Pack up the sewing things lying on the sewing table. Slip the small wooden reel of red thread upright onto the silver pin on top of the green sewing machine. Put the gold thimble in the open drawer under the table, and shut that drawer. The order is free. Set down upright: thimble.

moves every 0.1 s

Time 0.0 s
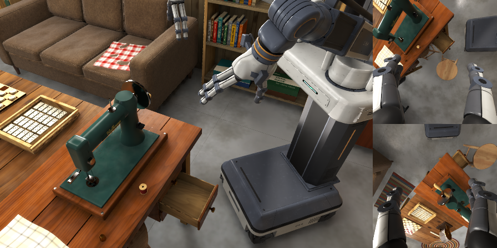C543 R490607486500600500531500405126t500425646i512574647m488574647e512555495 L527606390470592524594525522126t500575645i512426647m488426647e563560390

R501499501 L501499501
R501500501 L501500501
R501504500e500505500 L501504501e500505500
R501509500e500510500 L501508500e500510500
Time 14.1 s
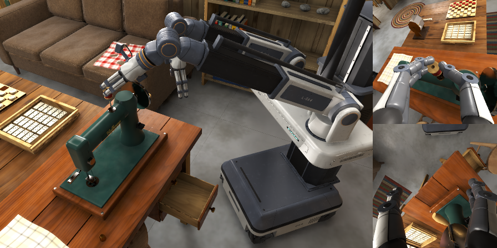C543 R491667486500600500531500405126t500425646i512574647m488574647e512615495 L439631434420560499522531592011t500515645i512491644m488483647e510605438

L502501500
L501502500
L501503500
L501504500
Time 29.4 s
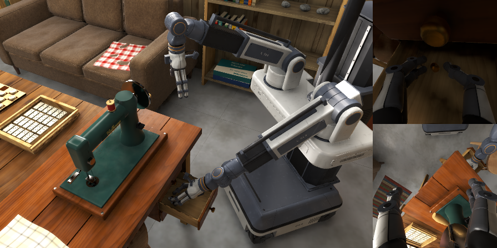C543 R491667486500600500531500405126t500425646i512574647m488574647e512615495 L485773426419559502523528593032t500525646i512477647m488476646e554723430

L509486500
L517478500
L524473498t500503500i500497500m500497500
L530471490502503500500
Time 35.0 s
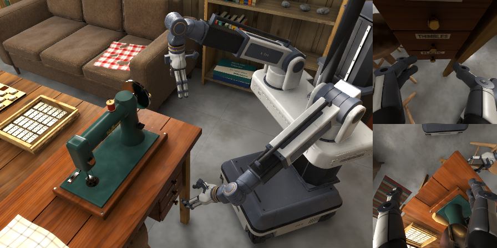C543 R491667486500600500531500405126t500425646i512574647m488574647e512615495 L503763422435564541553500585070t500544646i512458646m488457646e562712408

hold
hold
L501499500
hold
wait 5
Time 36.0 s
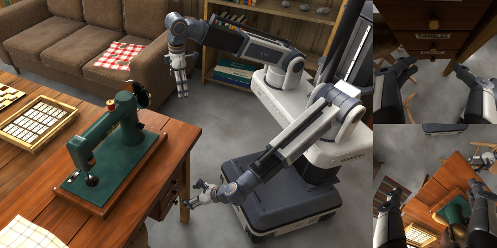C543 R491667486500600500531500405126t500425646i512574647m488574647e512615495 L503763422435564541553500585070t500544646i512458646m488457646e562712408

done
